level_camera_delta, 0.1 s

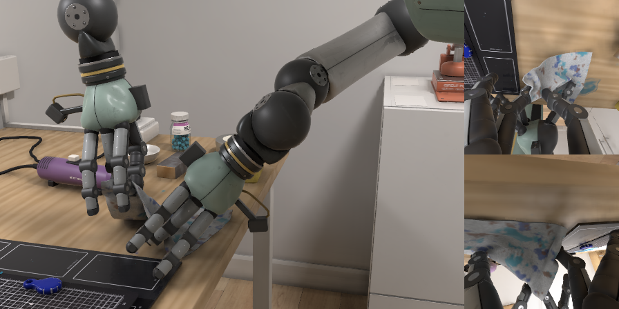R -106 345 714, -72 69 0, -7 -8 -99, 87, tips 0 -96 132, 23 103 129, 0 8 147, -23 103 129. L -141 279 744, 20 98 -6, 26 0 97, 0, tips 0 9 146, 23 -77 145, 0 -7 148, -23 -78 145. Camera 366, 0 31 95, 100 1 0

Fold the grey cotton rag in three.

R503496499500500500499t500500500i500500500m500500500r500500500 L500500500t500476486i500499500m500536477r500499500
